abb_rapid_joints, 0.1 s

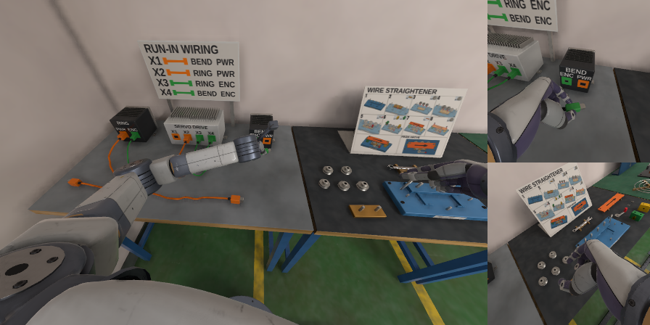R joints 40 81 -27 129 64 -68 109, 514 -307 221, 36 60 -71, 70 -68 -21, 23, tips 15 20 124, 15 73 125, 6 43 74, -10 40 66, -22 39 60. L joints 56 33 -65 108 17 -82 119, 636 97 90, 43 -44 -79, -73 -68 -2, 3, tips 15 -35 123, 16 -61 124, 7 -45 62, -10 -43 56, -22 -41 51. Torso joints 688. Base. Head 17 46. Camera 127 24 541, 67 21 -72, 29 -96 0
T_ROB_R: MoveAbsJ [40.0,81.0,-27.5,128.7,63.9,-68.3,109.2], vmax, fine, tool0;
T_ROB_R: g_MoveTo 22.8;
T_ROB_R: Set_thumb [15.3,20.4,124.0];
T_ROB_R: Set_index [15.0,73.1,125.4];
T_ROB_R: Set_middle [6.1,43.3,74.1];
T_ROB_R: Set_ring [-9.9,40.4,66.2];
T_ROB_R: Set_little [-21.6,39.5,59.6];
T_ROB_L: MoveAbsJ [56.5,33.4,-64.7,107.6,17.1,-82.4,118.8], vmax, fine, tool0;
T_ROB_L: g_MoveTo 3.1;
T_ROB_L: Set_thumb [15.1,-34.8,123.0];
T_ROB_L: Set_index [15.9,-61.1,124.3];
T_ROB_L: Set_middle [6.7,-44.8,62.5];
T_ROB_L: Set_ring [-10.1,-43.0,55.7];
T_ROB_L: Set_little [-21.8,-41.4,50.8];
Set_torso [688.0];
Set_base [0.0,0.0,0.0];
Set_head [17.1,45.8];

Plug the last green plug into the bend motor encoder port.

T_ROB_R: MoveAbsJ [40.2,80.9,-27.4,128.6,64.0,-68.4,109.1], vmax, fine, tool0;
T_ROB_R: g_MoveTo 22.7;
T_ROB_R: Set_thumb [15.4,20.3,124.0];
T_ROB_R: Set_index [14.9,73.1,125.3];
T_ROB_R: Set_middle [6.0,43.3,74.2];
T_ROB_R: Set_ring [-9.9,40.4,66.3];
T_ROB_R: Set_little [-21.5,39.5,59.7];
T_ROB_L: MoveAbsJ [57.3,29.8,-65.5,105.0,13.4,-89.9,124.1], vmax, fine, tool0;
T_ROB_L: g_MoveTo 0.0;
T_ROB_L: Set_thumb [19.6,-67.5,106.2];
T_ROB_L: Set_index [21.8,-28.9,108.0];
T_ROB_L: Set_middle [6.7,-44.8,62.4];
T_ROB_L: Set_ring [-10.3,-43.3,55.4];
T_ROB_L: Set_little [-21.3,-41.4,50.8];
Set_torso [687.2];
Set_base [0.0,0.1,0.0];
